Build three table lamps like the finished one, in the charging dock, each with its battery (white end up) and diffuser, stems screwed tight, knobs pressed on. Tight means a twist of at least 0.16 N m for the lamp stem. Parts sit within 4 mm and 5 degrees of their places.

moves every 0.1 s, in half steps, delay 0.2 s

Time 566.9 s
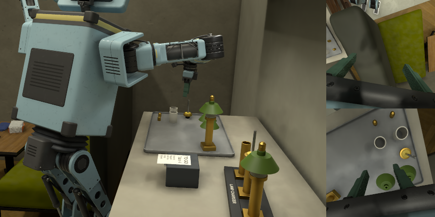C516 R530597663493600503516498599058e549524590 L407540698500600500416500554110e333475679

R470520513496490494500e475468544
R480512510498492495500e479472532
R487506505500494496500
R493502501500496496500e490486511
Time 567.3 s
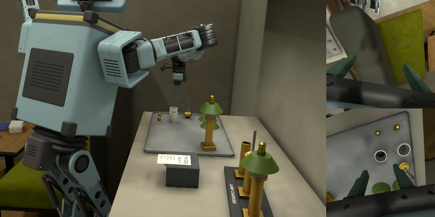C516 R522601667498600500506500600058e543516600 L407540698500600500416500554110e333475679

hold
hold
hold
hold
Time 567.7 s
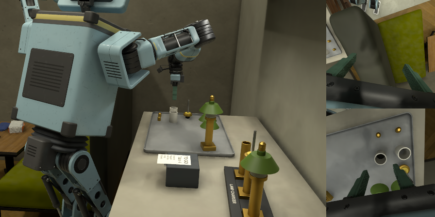C516 R520602668501600500504500600058e542514601 L407540698500600500416500554110e333475678

R500510500
R500520500e506520501
R500532500
R498540499501500503503
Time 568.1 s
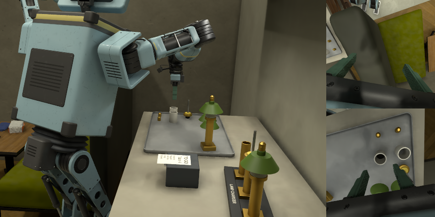C516 R520603668500600500504500600058e543516601 L407540698500600500416500554110e333475678

R497542501
R498546499500500500496e503532508
R497542501e505538504
R500536500
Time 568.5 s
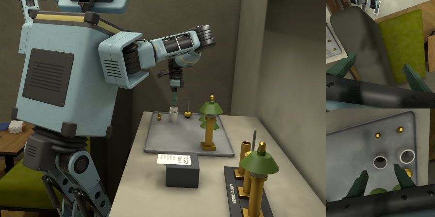C516 R520611668499600500504500600061e543522603 L407540698500600500416500554110e333476678

R500526500
R500518500
R500508500
hold
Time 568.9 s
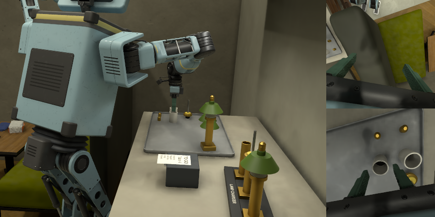C516 R520618668500600500504500600057e544527604 L407540698500600500416500554110e333475678

hold
R500502500
R500506500
R500510500
R500510500
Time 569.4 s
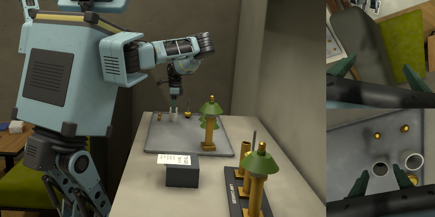C516 R520619668500600500504500600057e544528604 L407540698500600500416500554110e333475678

R500510500
R500512500
R501512498
R501510498
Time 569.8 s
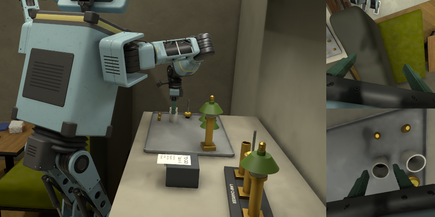C516 R520622668500600500504500600057e544529605 L407540698500600500416500554110e333475678

R500510500
R500512500
R500512500
R500510500
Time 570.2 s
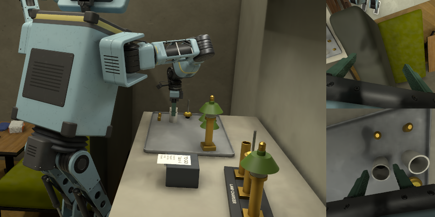C516 R520624668500600500504500600057e544530605 L407540698500600500416500554110e333475678

R498510499
R498512499
R500512500
R500512500
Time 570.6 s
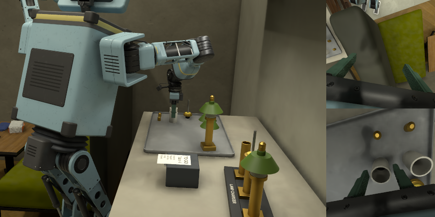C516 R520626667500600500504500600057e543532605 L407540698500600500416500554110e333475678

R500512500
R500508500
hold
hold
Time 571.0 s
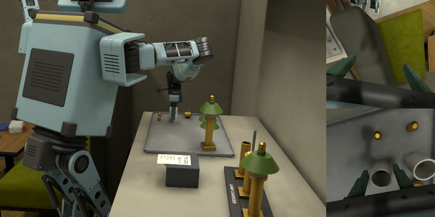C516 R520629667500600500504500600057e543533606 L407540698500600500416500554110e333475678

R500500500500500500496
hold
R500500500500500500496
hold
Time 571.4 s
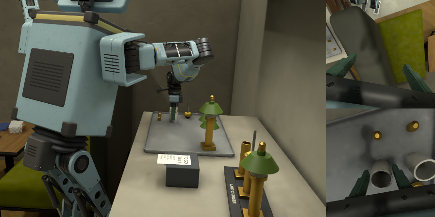C516 R520629667500600500504500600053e543533606 L407540698500600500416500554110e333475678

R500500500500500500496
hold
R500500500500500500496
hold
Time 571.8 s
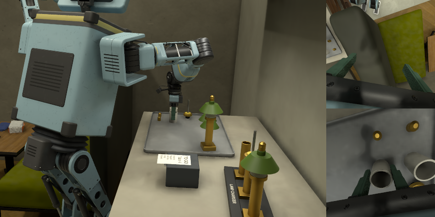C516 R520629667500600500504500600045e543533606 L407540698500600500416500554110e333475678

R500500500500500500496
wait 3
R502488501500502500500
R502472501500506500500
R502452501500510500500
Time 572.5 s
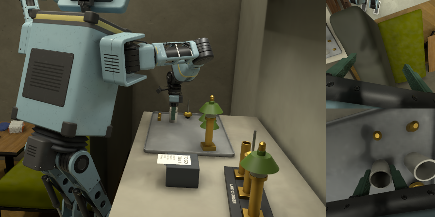C516 R520628667500600500504500600042e543533606 L407540698500600500416500554110e333475678

R501438498500512500500
R503424499500514500500e504454482
R503412497499516502500
R510404489497518501500
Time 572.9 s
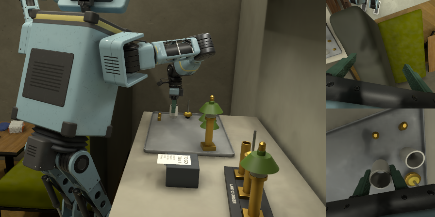C516 R520615667500600501513499599042e544525602 L407540698500600500416500554110e333476678

R521400479498520499500
R538418460500522500500
R552438445500522500500e517470424
R562458432500520500500
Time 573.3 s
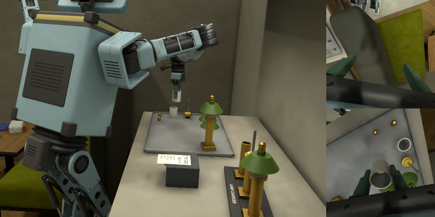C516 R525595663500600501528500596042e547516592 L407540698500600500416500554110e333476678

R568472426498520499500
R568486419497520501500
R568486421500520500500e516530404
R569486422500520500500
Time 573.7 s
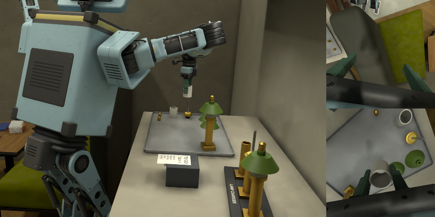C516 R539588647500600500542500591042e551515573 L407540698500600500416500554110e333475679

R573486424498520499500
R572482425498520499500
R568484426498520499500
R567482427498522499500
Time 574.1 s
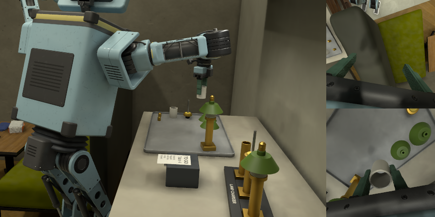C516 R554585630499600500555500583042e552522553 L407540698500600500416500554110e333475678

R570482425500522500500
R568480421500520500500
R560482418498520499500
R554482413498520499500
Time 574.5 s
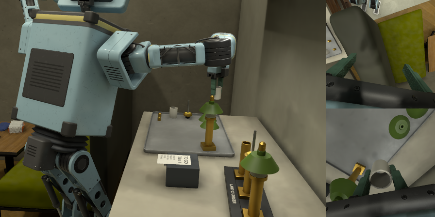C516 R569581614499600501568500574042e550528539 L407540698500600500416500554110e333475678

R548484410498520499500
R540486404498522499500
R529484399500522500500
R521484397500520500500
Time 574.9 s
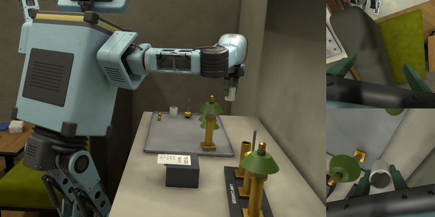C516 R580578594500600500578500562042e545536527 L407540698500600500416500554110e333475678

R514484398498520499500
R507482400498520499500
R501484397498520499500e460522448
R496486395497520501500e455506446 Le501498498
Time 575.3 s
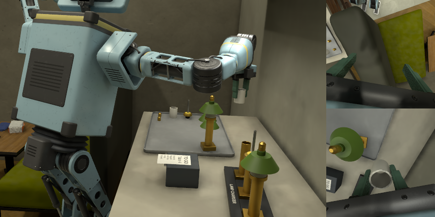C516 R583574572500600501587500549042e538545515 L407540698500600500416500554110e333475678

R492486393497520501500e450496446 Le499498497
R489484396500520500500e446490446
R488482397500522500500e445480448
R488486397500522500500e443472452
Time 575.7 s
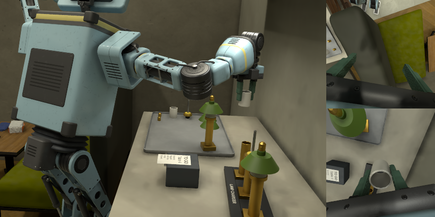C516 R582571549500600500593500535042e527545503 L407540698500600500416500554110e333475678

R488490397500520500500e440462454
R489492396498520499500e438452458
R489490396498520499500e439444465
R490492394500520500500e440438472
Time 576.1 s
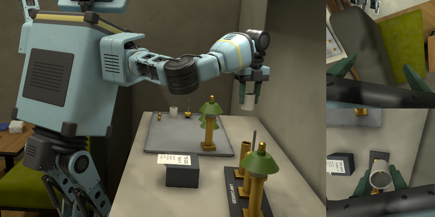C516 R579569527500600500598500520042e514537493 L407540698500600500416500554110e333475678

R487494395500520500500e445436481
R486492397500520500500e450448484
R484494402498520499500
R485498409498518499500
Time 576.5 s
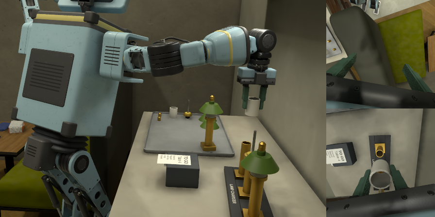C516 R577567504500600500600500505042e503524488 L407540698500600500416500554110e333475678

R488502422500516500500
R492500437500512500500
R492498446498510499500
R494498460498508499500
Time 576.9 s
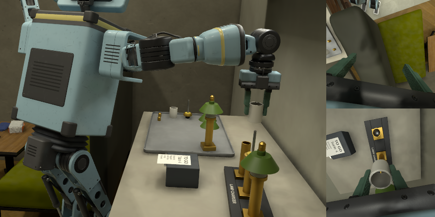C516 R574567487500600500600500493042e498523487 L407540698500600500416500554110e333475678

R496500471500506500500
R498502486
R500500496
hold
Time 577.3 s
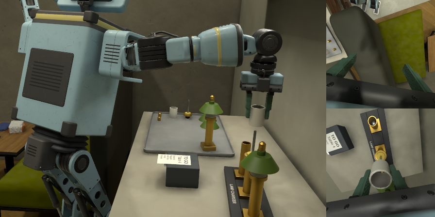C516 R573567480500600500599500489042e497523486 L407540698500600500416500554110e333475678

hold
R501508503
R501516503e500514500
R499524502
R499532502
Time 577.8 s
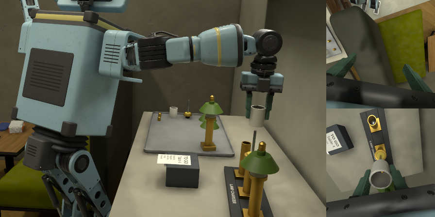C516 R573568480500600500599500489042e497524486 L407540698500600500416500554110e333475678

R499540502
R501548503
R501550503
R500546500
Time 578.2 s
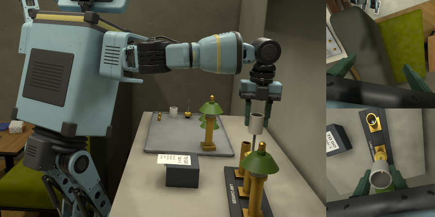C516 R573575481500600500599500489042e497527486 L407540698500600500416500554110e333475678

R500538500
R500528500e501516498
R500522500
R500516500
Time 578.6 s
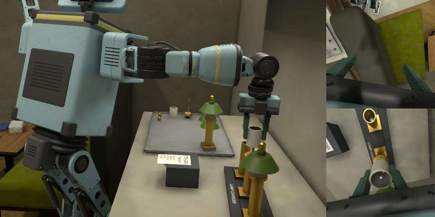C516 R573584481500600500599500489042e496530485 L407540698500600500416500554110e333475678

R500508500
hold
hold
R500502500
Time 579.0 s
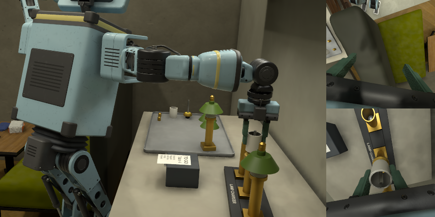C516 R573587481500600500599500489042e496531485 L407540698500600500416500554110e333475678

R500504500
R500506500
hold
R500504500
R500506500
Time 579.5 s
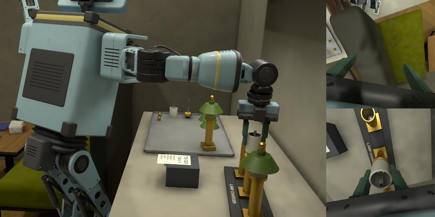C516 R573588481500600500599500489042e496532485 L407540698500600500416500554110e333475678

R500506500
R500504500
R500504500
R500504500
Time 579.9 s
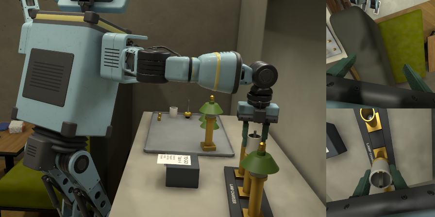C516 R573589481500600500599500489042e496532485 L407540698500600500416500554110e333475678

R500504500
R498506499
R498506499
R500504500
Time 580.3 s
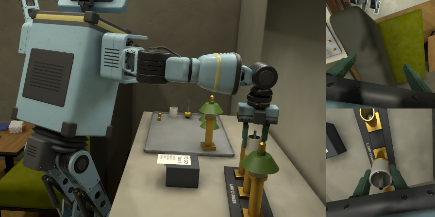C516 R573590481500600500599500489042e496532485 L407540698500600500416500554110e333475678

R500504500
R500506500
R500500500
hold
hold
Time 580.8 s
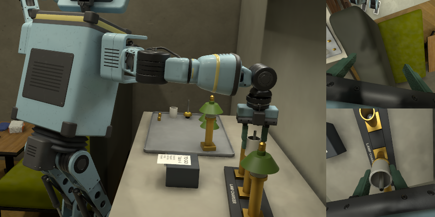C516 R573591481500600500599500489042e496532485 L407540698500600500416500554110e333475678

hold
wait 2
R500500500500500500514
hold
hold
